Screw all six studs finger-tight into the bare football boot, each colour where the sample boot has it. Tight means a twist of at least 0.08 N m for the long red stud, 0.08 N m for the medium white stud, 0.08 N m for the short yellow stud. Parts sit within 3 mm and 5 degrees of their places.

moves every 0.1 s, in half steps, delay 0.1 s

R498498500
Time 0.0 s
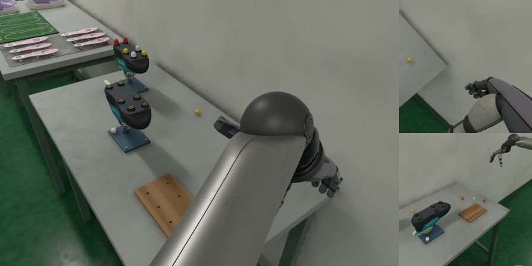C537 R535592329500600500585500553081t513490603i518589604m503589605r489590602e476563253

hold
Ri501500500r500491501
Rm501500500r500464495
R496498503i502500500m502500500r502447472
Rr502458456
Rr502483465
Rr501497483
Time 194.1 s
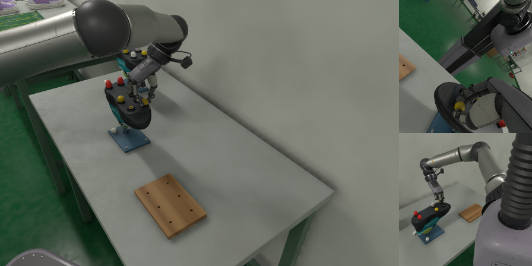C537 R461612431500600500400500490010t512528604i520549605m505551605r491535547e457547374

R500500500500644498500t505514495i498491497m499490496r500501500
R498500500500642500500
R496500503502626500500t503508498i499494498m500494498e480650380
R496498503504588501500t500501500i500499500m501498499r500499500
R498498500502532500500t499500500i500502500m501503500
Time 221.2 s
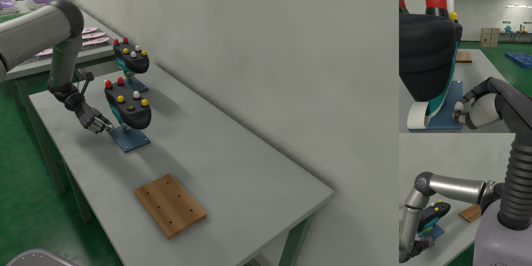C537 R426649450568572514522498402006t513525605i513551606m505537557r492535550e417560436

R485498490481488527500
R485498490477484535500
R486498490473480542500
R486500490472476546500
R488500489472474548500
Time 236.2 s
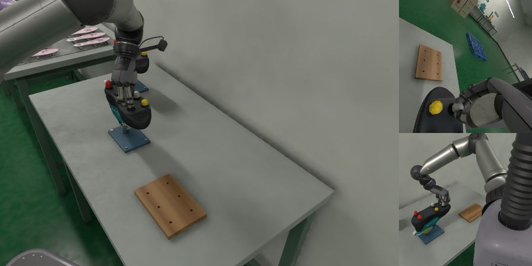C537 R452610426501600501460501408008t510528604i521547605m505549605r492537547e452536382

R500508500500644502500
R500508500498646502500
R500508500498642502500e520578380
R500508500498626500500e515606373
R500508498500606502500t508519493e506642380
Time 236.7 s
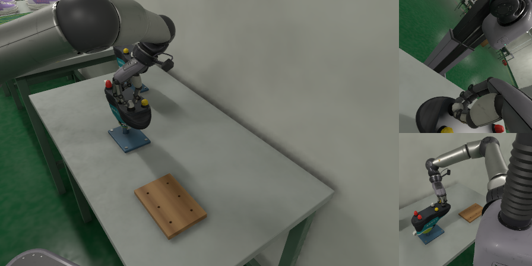C537 R452610427501600500400501503008t510529604i520548605m506550605r492537547e456548360

R498508500500594502500e491678402
R496510503500600502500e473690423
R496510503498618500500e456656425
R498510500498634500500e441616425
R498510498498642500500t506518494m499493497e438586432
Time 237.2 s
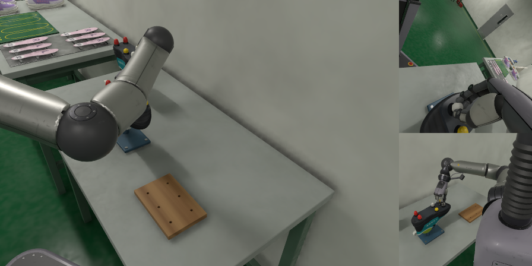C537 R453610427501600500428500569008t512528605i520548605m506549604r492537547e450582342

R498510498500618502500t503509498i499496499m500497499
R498514500502578502500t500499500i500501500m501500500
R498516500500508502500t500498500i500502500m501502500
R498516500498438500500t501497500i500503500m500503500
R500508500498386500500t501497500i500503500m500503500
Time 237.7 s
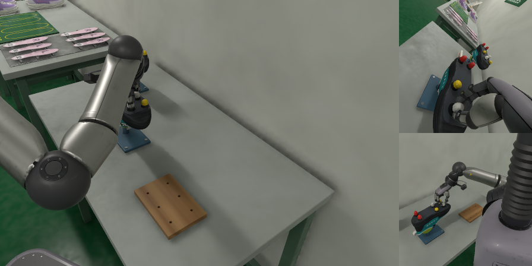C537 R453612426500600500477500597013t511525605i521550606m506551605r492537547e445588336

R498500500500364500500t501494500i500509500m500507500r500499502
R498496500502358500500t501496500i500507500m500508500r500498505
R500496502502356500500m500504501r500498505
R500496502500358500500r500498505
R500498502500358500500i499500500r500499504
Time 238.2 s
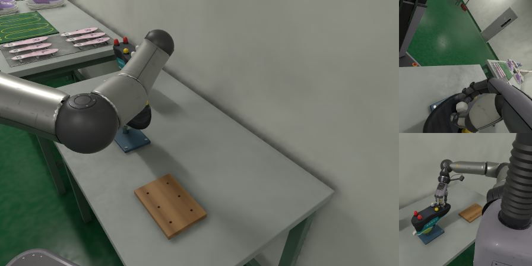C537 R453612426501600500402501518026t513521605i521559606m506559606r492534552e456558355

R496498503500358502500r500500503
R494498503500356502500
R494498503500356502500
R496498503500356500500
R498498500500356500500
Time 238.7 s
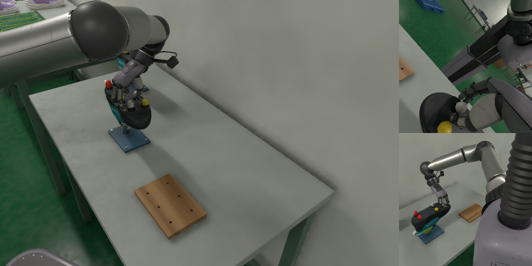C537 R452612426500600500432500427026t513520605i520558606m506558606r492534555e455543378

R498498500500356500500
R498498498500358500500e485468512
R498498500500358500500
R498498500500358500500
R498498500500358500500
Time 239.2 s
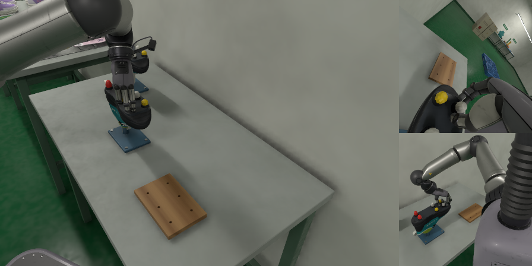C537 R452612426500600500536500407026t513520605i520558606m506558606r492534555e453537380

R498498500500358500500
R498498498500358500500t500502500i500498500m500498500e516540397
R496498501500382498500t500506500i500494500m500494500
R496498501500424498500i500494500
R496500503500462498500t500505500i500494500m500494500e505538463
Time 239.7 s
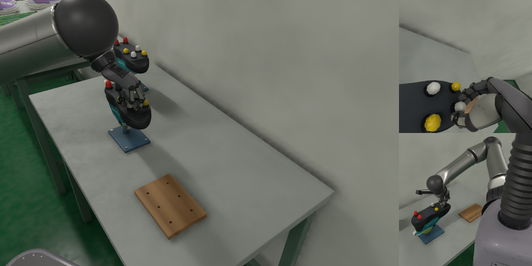C537 R453612425499600500598500483019t513524605i520555606m506555606r492534555e455544362

Rt500501500i500494500m500494500
Ri500493499m500494499
Rt500506498i500497498m499497498
Rt501513496i499496498m499496497r500500498
Rt502519493i498493497m499493496
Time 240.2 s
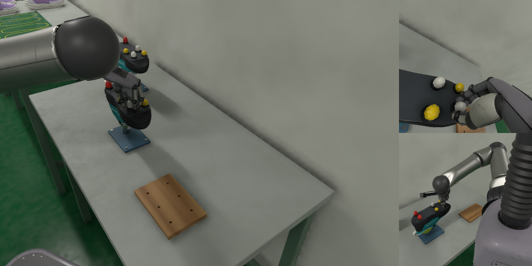C537 R453612425500600500600500493012t513525605i520550605m505550605r492534555e455547360

Ri498492497r500500498
R500498500500512500500t502517494i499491497m500491496r500500498
R500498500500554500500r500500498
R500498500500600500500r500500498
R498498502500632500500i498493497r500500498
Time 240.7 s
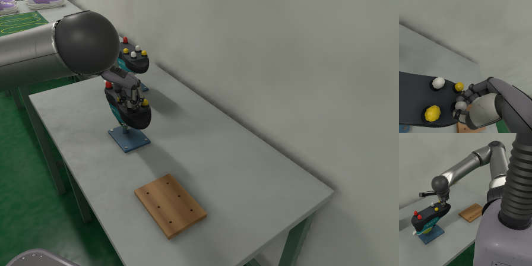C537 R452612425500600500594500466010t513527604i521549605m506550605r492534551e455541368

R498498500500642500500
R498498498500644500500i498494498r500500498e486480573
R498498498500644500500
R498498500500644498500
R498498500500642500500t505517494r500501498
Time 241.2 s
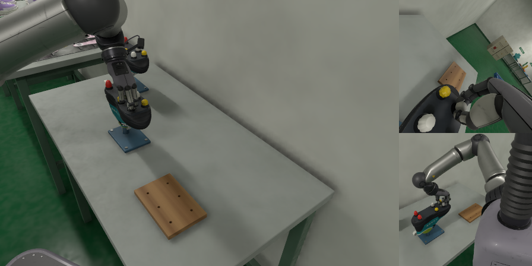C537 R452612426500600500522500402011t511527604i520549605m506551605r492534549e452538383

R496498501500642500500
R498498500500642500500t505515495i499494498
R498498500500642500500t504517494i499493497r500501499
R498498500500642500500
R498498500500644500500e515548399
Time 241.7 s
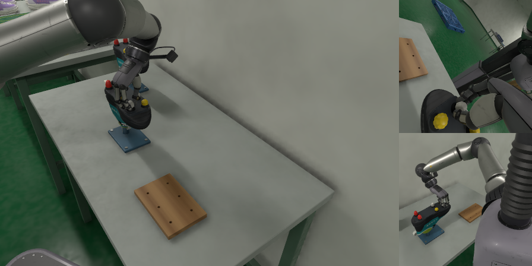C537 R452612426500600500422500437010t512527604i520549605m506551606r492536547e455543374

R500498498500640500500t505517494
R500498498500626500500
R496498501500610500500m499488495
R495500505500604500500e479672402
R495500505500614500500t505515495i498492497e462668414
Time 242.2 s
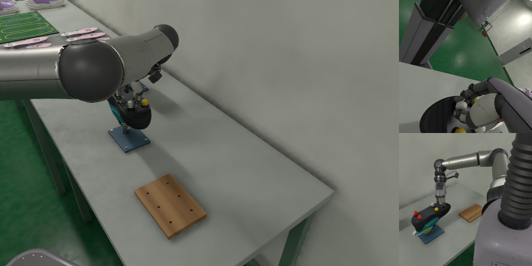C537 R453612426500600500405500531010t513528604i520550605m506552606r492536547e455566350

R498498500500628500500
R500498498500638498500
R500498500500634498500t502513496i499496499m499493497
R502496500502598498500t501504499i500499500m500498499
R500496498502546498500t500499500i500501500m500501500
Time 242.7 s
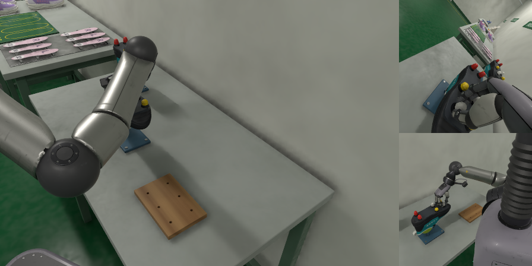C537 R453612426500600500472500596011t513527604i519549605m506551606r492536547e444589335

R500498500500470500500t501497500i500502500m500502500
R500498500498408500500t501496500i500503500m500503500
R500498502500370500500t500495500i500504500m500505500
R498498502500358500500i500506499m500506499r500499504
R498498502502358500500t499498500i500505500m499504499r500499505
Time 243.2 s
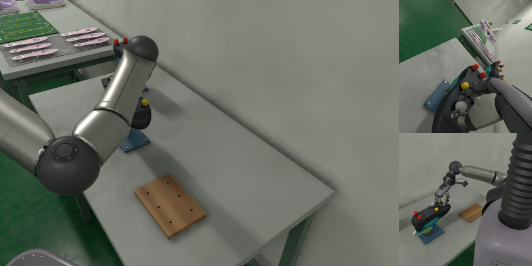C537 R453612426500600499425500567022t514521605i520555605m506557606r492535547e451577343

R500496500500358500500i500503500m499501500r500500505
R500496500502358500500m499500500r500499505e523358624
R498496502500356500500
R495498505500356502500r500499503
R496498503500356502500
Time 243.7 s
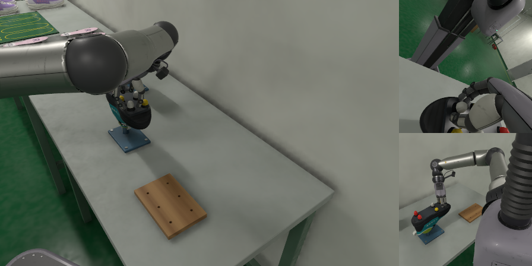C537 R453612426501600500404501474025t513521605i520558605m505558605r492534554e457548369

R496498501500356502500
R498498500500356500500
R496498501500358500500
R498498500500358500500e485466524
R498498500500358500500e481454509
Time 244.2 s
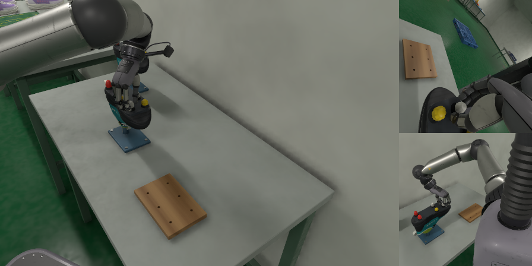C537 R452612426500600500481500402025t513521605i520558605m505558605r492534556e454541382

R498498500500358500500e483454490
R498498498500358500500
R498498498500358500500
R498498498500358500500e514524409
R496498501500366498500t499505500i500496500m500495500
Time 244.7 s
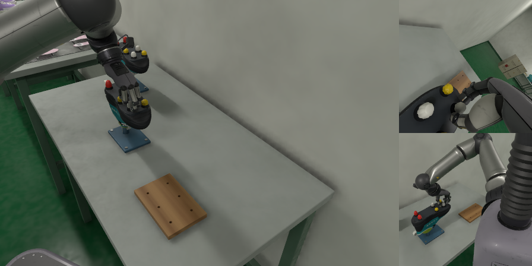C537 R452612425499600500580501440025t513521605i520558605m505558605r492534556e453536372

R496498501500402498500
R496498503500444498500t500505500i500496500m500495500
R496500503500476500500t500505500i500496500m500495500
Rt500501500i500496500m500495500
Rt500499500i500496500m500495500
